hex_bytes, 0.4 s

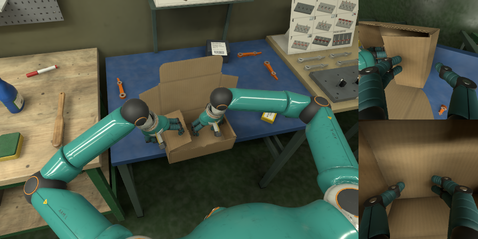R 123 737 542, -10 98 20, -96 -4 -29, 55, tips 0 -37 146, 12 35 147, -12 35 146. L -22 654 455, 34 88 32, -87 43 -24, 69, tips 0 44 145, 12 -42 146, -12 -42 147. Base. Camera 1608, 2 78 63, 100 -3 0

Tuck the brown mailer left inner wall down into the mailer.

8008008008008008008FC80080080080080080080080080082684B9515118008A77128008008008007F4801800800800800800800
